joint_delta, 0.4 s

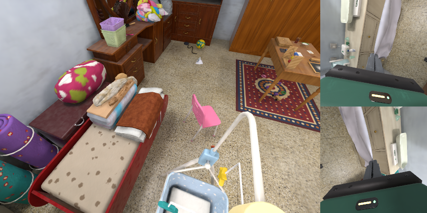R joints -26 3 -5 143 -121 17 48, 480 -104 1109, 69 0 -72, 72 0 69, 2. L joints 9 3 30 144 -120 18 45, 479 110 1109, 69 0 -72, -72 0 -69, 2. Torso joints 730. Base. Camera -2 -976 1579, 22 -61 -76, -94 -35 1

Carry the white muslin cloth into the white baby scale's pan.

R499496501504501502500503 L500496501503499500503503 B596502499
